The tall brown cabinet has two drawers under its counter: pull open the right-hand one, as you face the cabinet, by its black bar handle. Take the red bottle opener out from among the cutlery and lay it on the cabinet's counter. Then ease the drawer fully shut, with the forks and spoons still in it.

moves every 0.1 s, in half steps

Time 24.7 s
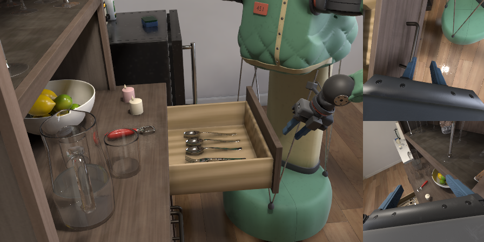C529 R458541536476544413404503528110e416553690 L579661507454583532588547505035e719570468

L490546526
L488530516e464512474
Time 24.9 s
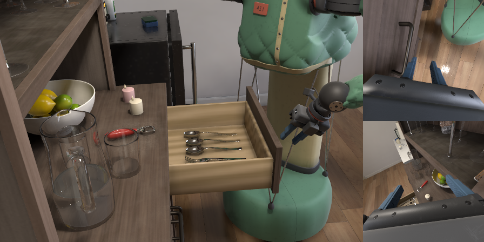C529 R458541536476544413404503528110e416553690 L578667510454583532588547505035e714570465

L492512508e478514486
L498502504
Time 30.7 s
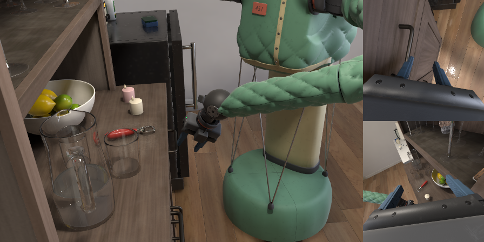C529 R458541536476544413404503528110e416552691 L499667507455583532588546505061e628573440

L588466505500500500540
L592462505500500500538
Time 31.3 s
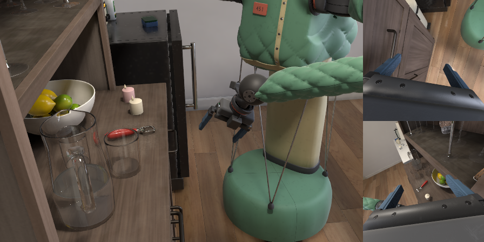C529 R458541536476544413404503528110e416553691 L522657508454583532588547505110e654568441

hold
hold
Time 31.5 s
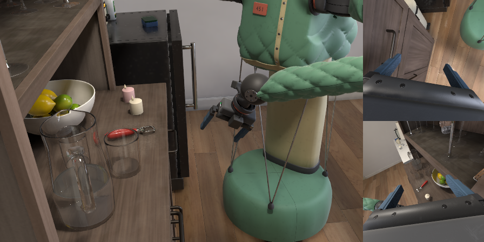C529 R458541536476544413404503528110e416553690 L523657509454583532588546505110e655568441

L502498500
R502496502
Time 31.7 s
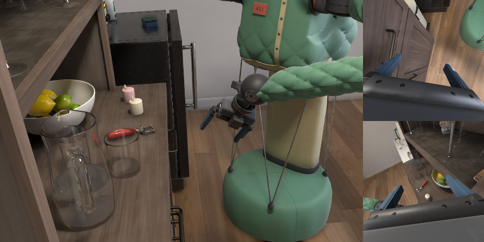C529 R458541536476544413404503528110e416553690 L523657508454583532588546505110e655568441

hold
hold
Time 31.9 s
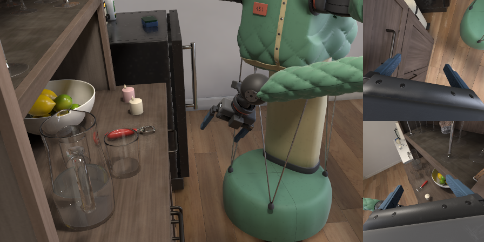C529 R458541536476544413404503528110e416553690 L523657509454583532588546505110e655568441

hold
hold
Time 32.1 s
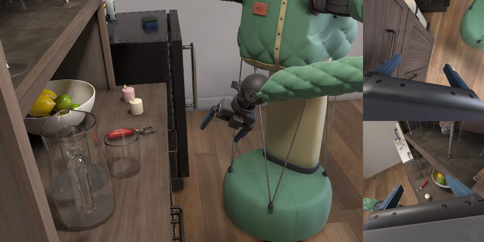C529 R458541536476544413404503528110e416553691 L523657508455583532588546505110e655568441

hold
hold
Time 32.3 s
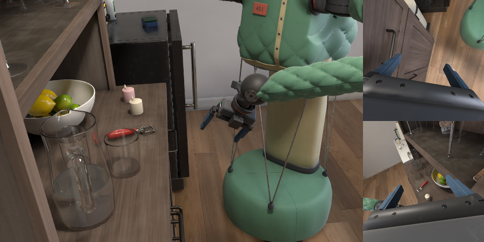C529 R458541536476544413404503528110e416553691 L523657508455583532588546505110e655568441

done
